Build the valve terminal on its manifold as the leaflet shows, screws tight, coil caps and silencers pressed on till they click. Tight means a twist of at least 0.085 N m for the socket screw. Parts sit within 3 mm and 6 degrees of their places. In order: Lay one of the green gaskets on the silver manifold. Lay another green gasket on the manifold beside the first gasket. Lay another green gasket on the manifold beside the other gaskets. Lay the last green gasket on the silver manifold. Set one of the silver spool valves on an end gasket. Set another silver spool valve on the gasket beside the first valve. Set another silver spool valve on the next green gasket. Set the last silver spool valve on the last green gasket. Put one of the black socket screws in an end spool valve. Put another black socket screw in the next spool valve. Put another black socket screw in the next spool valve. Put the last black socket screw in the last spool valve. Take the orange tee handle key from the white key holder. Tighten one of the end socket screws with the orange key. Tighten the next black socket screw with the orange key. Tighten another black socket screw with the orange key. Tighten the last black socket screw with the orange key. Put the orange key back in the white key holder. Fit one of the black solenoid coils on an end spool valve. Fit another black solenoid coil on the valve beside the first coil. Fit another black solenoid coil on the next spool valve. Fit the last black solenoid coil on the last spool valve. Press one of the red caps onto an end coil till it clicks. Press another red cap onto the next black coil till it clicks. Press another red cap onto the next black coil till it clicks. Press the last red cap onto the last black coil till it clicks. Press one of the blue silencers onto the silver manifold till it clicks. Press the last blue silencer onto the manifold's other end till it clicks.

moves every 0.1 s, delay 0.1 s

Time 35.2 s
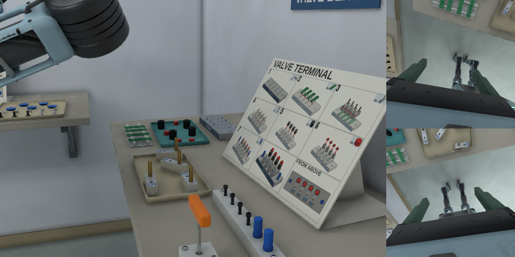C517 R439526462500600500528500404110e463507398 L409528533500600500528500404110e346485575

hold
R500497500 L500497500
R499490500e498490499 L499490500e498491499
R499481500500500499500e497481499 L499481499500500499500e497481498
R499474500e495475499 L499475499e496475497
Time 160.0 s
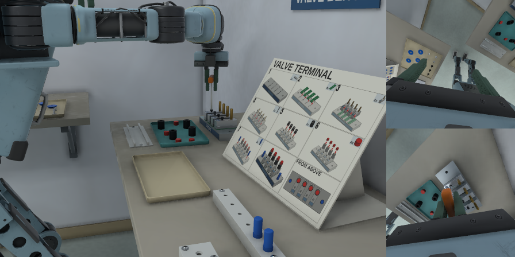C517 R517570582500600500599500484015e484513513 L406507621500600500550500413110e332460644

R500494500500476500500
R500497500500455500500
R501500500500444500500
R501500500500441500500
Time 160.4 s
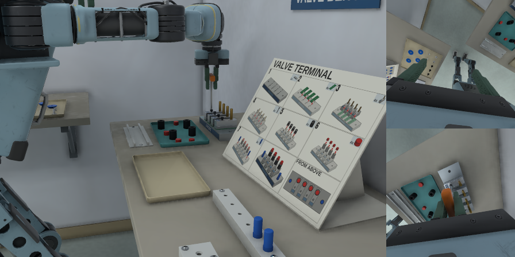C517 R517569582500600500598500519015e484512512 L406507621500600500550500413110e332460644

R500500500500440500500
R500500500500440500500
R500500500500440500500
R500500501500440499500
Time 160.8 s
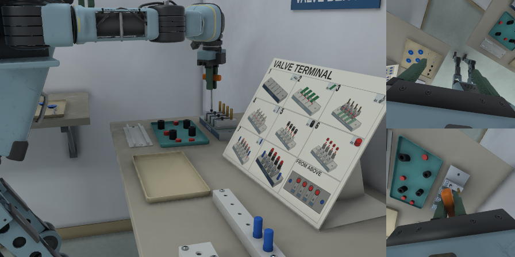C517 R517569582500600500548500588015e484513513 L406507621500600500550500413110e332460644

R499500501500440499500
R500500500500440500500
R501500499500440500500
R500500499500440500500
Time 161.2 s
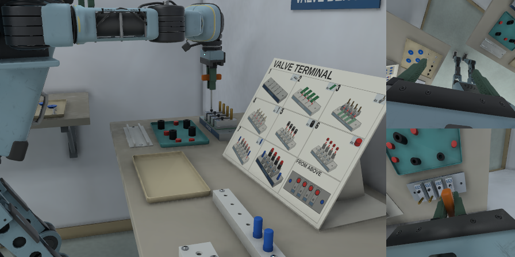C517 R517569583500600500462500592015e484513513 L406507621500600500550500413110e332460644

R500500500500440500500
R500500500500441500500
R499500500500440500500
R500500500500440500500
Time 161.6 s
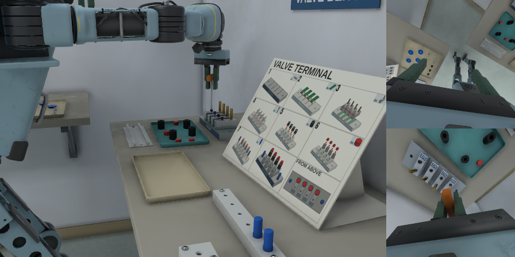C517 R517569582500600500404500529015e484513513 L406507621500600500550500413110e332460644

R500500500500440500500
R500500500500440500500
R500500500500440500500
R500500500500440500500
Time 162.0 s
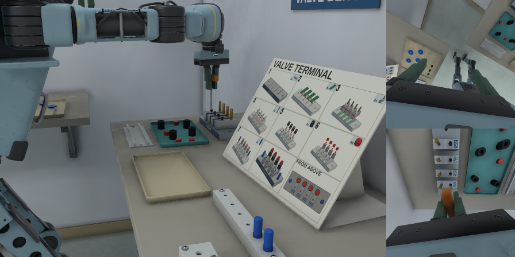C517 R517569582500600500417500444015e484513512 L406507621500600500550500413110e332460644

R500500500500440500500
R500500499500440500500
R500501499499440500500
R500502500499443500500
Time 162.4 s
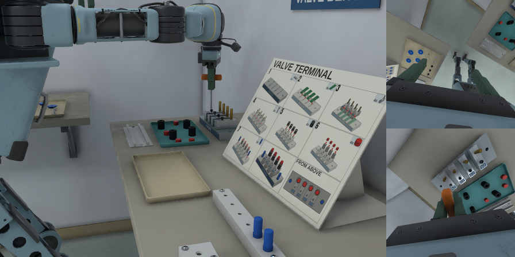C517 R517569582500600500492500400015e485513512 L406507621500600500550500413110e332460644

R500503500500462500500
R500505500
R499504500500503500500
R499503500500513500500
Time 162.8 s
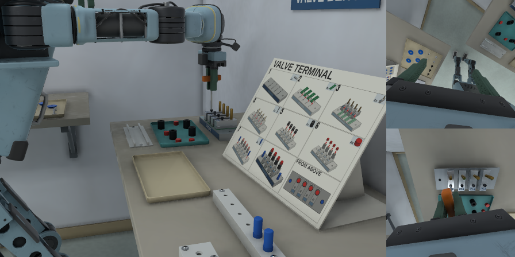C517 R518570582500600500546500411015e484514512 L406507621500600500550500413110e332460644

R499502500500530501500
R500502500500548501500
R500502500500557501500
R500502500500559500500
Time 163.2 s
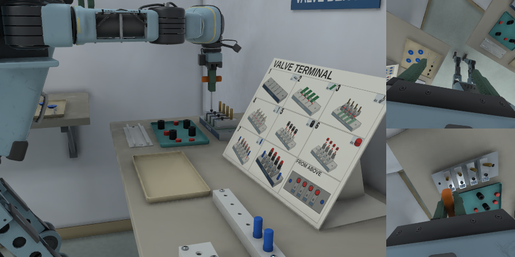C517 R517570582500600500505500400015e484514513 L406507621500600500550500413110e332460644

R500502500500560500500
R500502500500560500500
R500502501500560501500
R500502501500560500500
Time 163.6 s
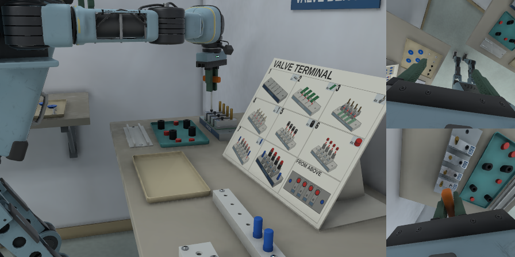C517 R517570582500600500427500431015e484514513 L406507621500600500550500413110e332460644

R499502501500560500500
R499502501500559500500
R500502501501559500500
R500502501501560500500
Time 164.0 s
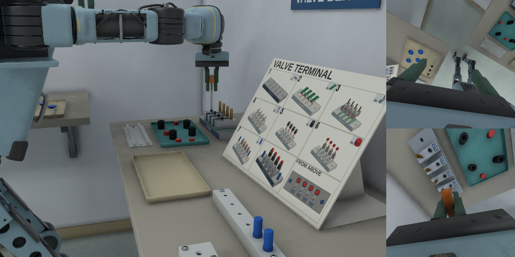C517 R517570582500600499401500512015e484514513 L406507621500600500550500413110e332460644

R500502501501560500500
R500502501500560500500
R500502501500559500500
R500502500500559500500
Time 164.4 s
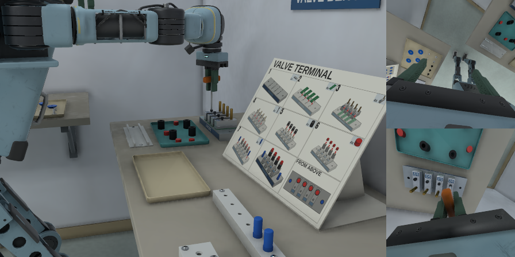C517 R517570582500600500445500584015e484514513 L406507621500600500550500413110e332460644

R500502500501560500500
R500502500501560500500
R500502500500560500500e500498500
R500502500500560500500
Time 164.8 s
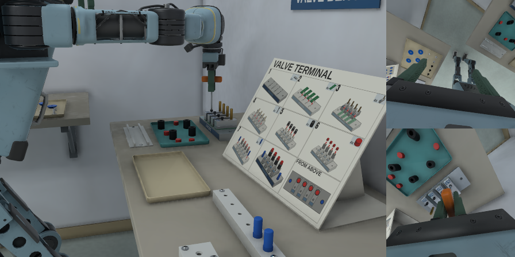C517 R517570582500600500529500596015e484515513 L406507621500600500550500413110e332460644

R500502500500560500500
R500502500500559500500
R500502500500560501500
R500502500500557501500
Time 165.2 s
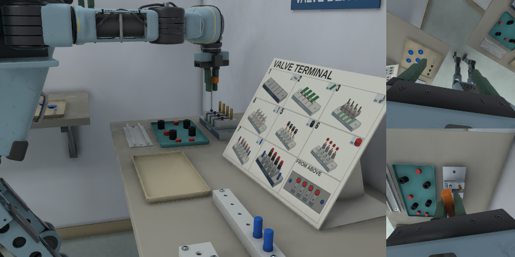C517 R517570582501600500592500540015e484514513 L406507621500600500550500413110e332460644

R499502500500538500500
R499502500500515500500
hold
R500502500500501501500
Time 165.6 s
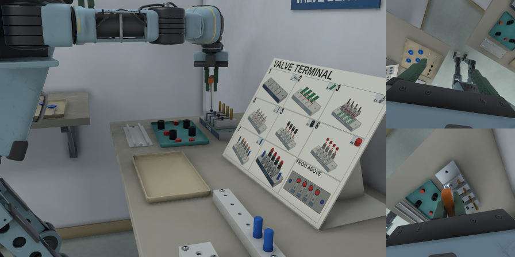C517 R517570582501600500599499486015e484514512 L406507621500600500550500413110e332460644

hold
hold
R500499501
R500495501500498500500
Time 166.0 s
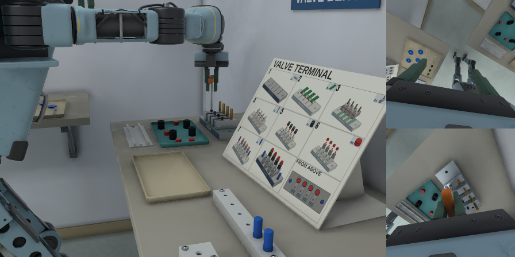C517 R517570582500600500599500485015e484514513 L406507621500600500550500413110e332460644

R500495501500479500500
R500497500500457500500
R500500499500445500500
R501500500500441500500
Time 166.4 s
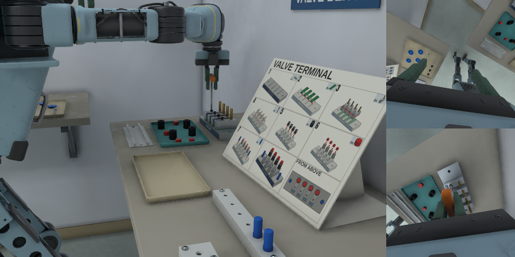C517 R517569583500600500599500516015e484513513 L406507621500600500550500413110e332460644

R501500500500440500500
R500500500500440500500
R500500500500441500500
R500500500500442500500
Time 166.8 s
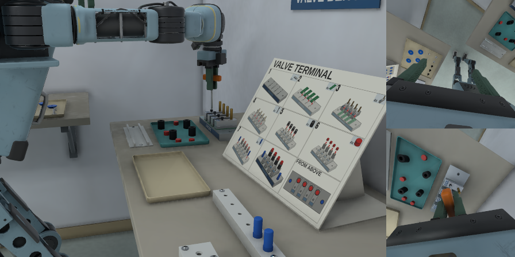C517 R518569582500600500550500587015e484513513 L406507621500600500550500413110e332460644

R500500500500442500500
R500500500500441500500
R500500501500440500500
R500499501500440500500
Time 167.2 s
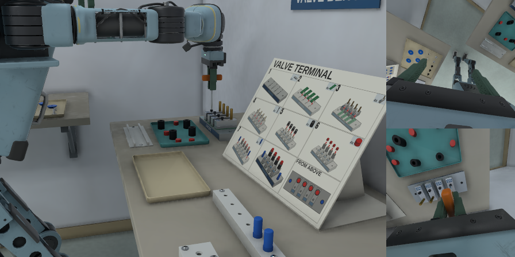C517 R518569582500600500466500594015e484513513 L406507621500600500550500413110e332460644

R500499500500440500500
R500500500500440500500
R500501500500440500500
R500501500500440500500
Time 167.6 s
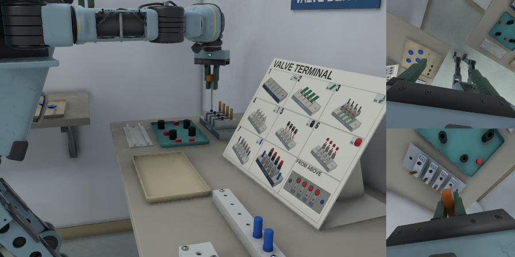C517 R518569583500600500406500533015e484513513 L406507621500600500550500413110e332460644

R500500499500440500500
R500500499500440501500
R500500500500440501500
R499500501500440500500
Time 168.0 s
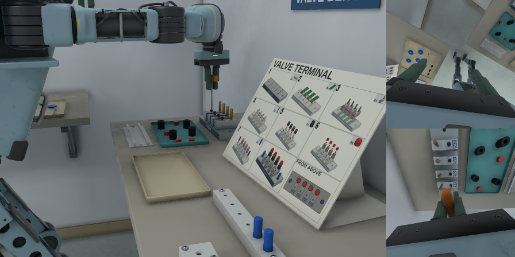C517 R518569582500600500415500447015e484513513 L406507621500600500550500413110e332460644

R499500501500440500500
R500499500500440500500
R500500499500440500500
R500500499500441500500
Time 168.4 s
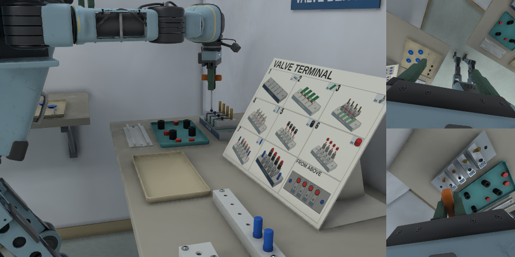C517 R517569583500600500487500401015e484513513 L406507621500600500550500413110e332460644

R500503500500458500500
R500505500500482500500
R500505500500500500500
R500502500500510500500
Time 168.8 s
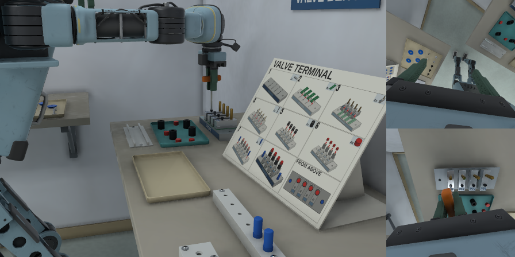C517 R517570582500600500545500411015e484514513 L406507621500600500550500413110e332460644

R500501500500526500500
R500501500500545500500
R500501500500556500500
R500501500500558500500
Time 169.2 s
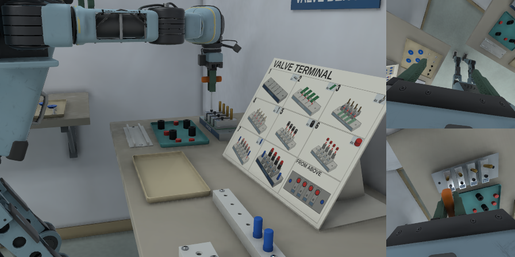C517 R517570582500600500509500400015e484514513 L406507621500600500550500413110e332460644

R500501500500558500500
R500501501500559500500
R500501501500559500500
R500501501500559500500
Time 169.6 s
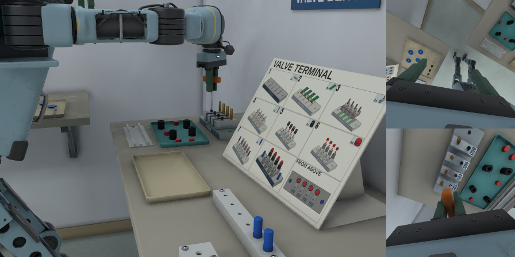C517 R517570582500600500430500429015e484514513 L406507621500600500550500413110e332460644

R500502501501559500500
R500502501501559500500
R500502500500559500500
R500502501500559500500
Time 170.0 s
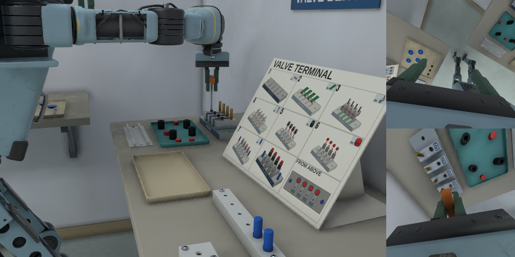C517 R517570582500600500400500508015e484514513 L406507621500600500550500413110e332460644

R500502501500559500500
R500502501501558500500
R500502501501558500500
R500502500500559500500
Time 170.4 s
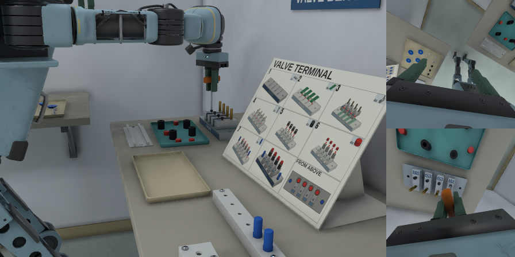C517 R517570583500600500442500581015e484515513 L406507621500600500550500413110e332460644

R500502501500559500500
R500502500500559500500
R500502500500559500500e501498499
R500502500500559500500
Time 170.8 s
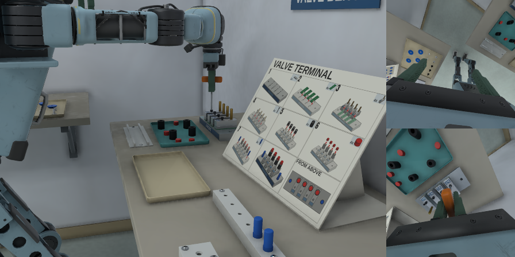C517 R518571583500600499525500597015e484515513 L406507621500600500550500413110e332460644

R500502501500559500500
R500502501500559500500
R500502500501559500500
R500502500501558500500
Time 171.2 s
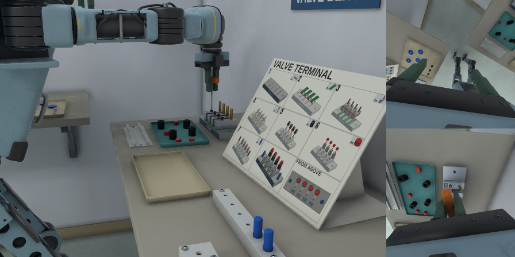C517 R518571582500600499590500543015e484514514 L406507621500600500550500413110e332460644

R500502500501541500500
R500502501500518500500
hold
hold
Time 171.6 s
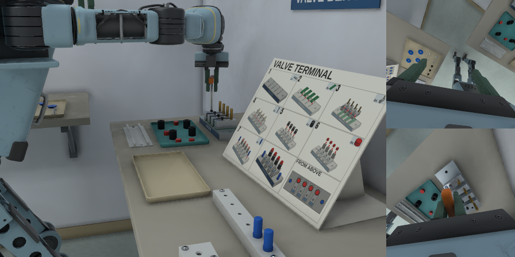C517 R518571582500600500599500485015e484514513 L406507621500600500550500413110e332460644

R500498501
R500496500501495500500
R500495500501475500500
R500497500501453500500
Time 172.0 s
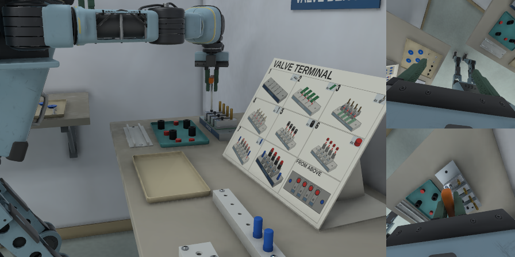C517 R518570582500600499599500487015e484514513 L406507621500600500550500413110e332460644

R500499500500442500500
R500500500500440500500
R500500500500440500500
R500500500500440500500
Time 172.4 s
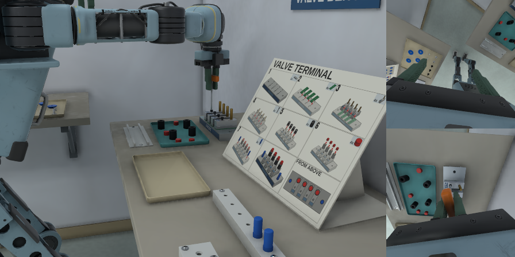C517 R518569582500600500580500560015e484513513 L406507621500600500550500413110e332460644

R500500500500442500500
R500500500500443499500
R500500501500443499500
R501500501500442500500
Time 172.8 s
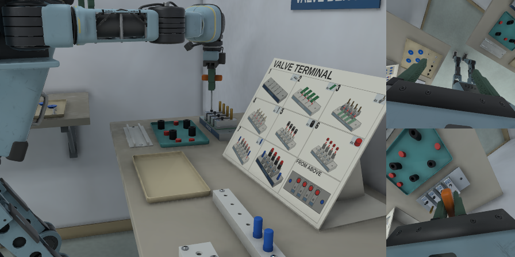C517 R517569582500600500505500600015e484513513 L406507621500600500550500413110e332460644

R500500500500442500500
R499500500500441500500
R500500500500440500500
R500500500500440500500
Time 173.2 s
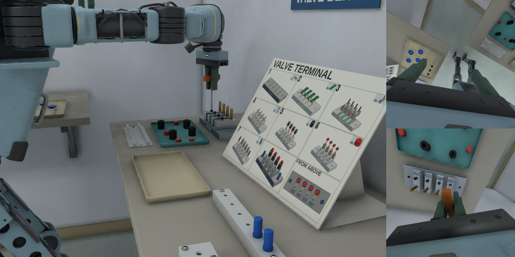C517 R517569583500600500427500569015e484513513 L406507621500600500550500413110e332460644

R500500500500440500500
R500500500500440500500
R500500500500440500500
R500500500500440500500
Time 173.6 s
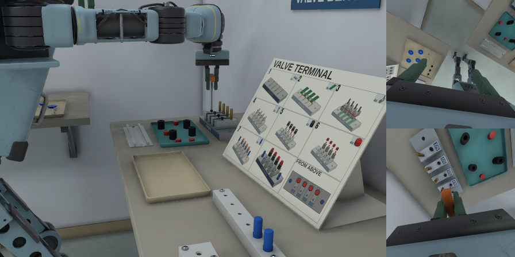C517 R518569583500600500401500487015e484513513 L406507621500600500550500413110e332460644

R500500500500441500500
R500500500500442500500
R500500500500442500500
R500500500500441500500
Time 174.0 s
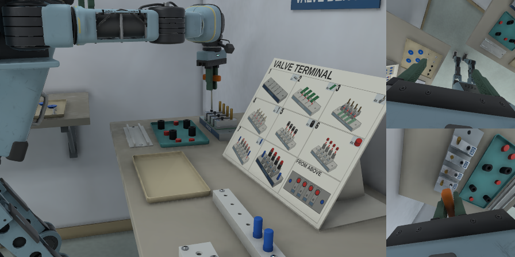C517 R518569583500600500447500415015e484514513 L406507621500600500550500413110e332460644

R500501500500440500500
R500501500499441500500
R500503500499458500500
R500505500500482500500
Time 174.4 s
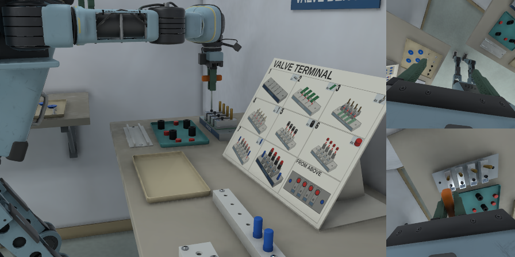C517 R518570583500600500531500405015e484514513 L406507621500600500550500413110e332460644

R500505500500500500500
R500505500500510500500
R500505500500527500500
R500505499500546500500
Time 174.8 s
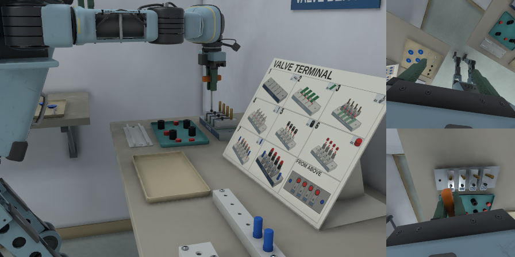C517 R518570583500600500540500408015e484514513 L406507621500600500550500413110e332460644

R500505500500556500500
R500505500500559501500
R500505500500560501500
R499505500500560500500
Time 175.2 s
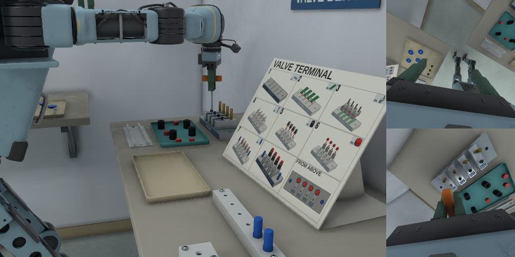C517 R518570582500600500468500405015e484514513 L406507621500600500550500413110e333460644

R499505500500560500500
R499505500500560501500
R499506501500560501500
R499506501500560500500
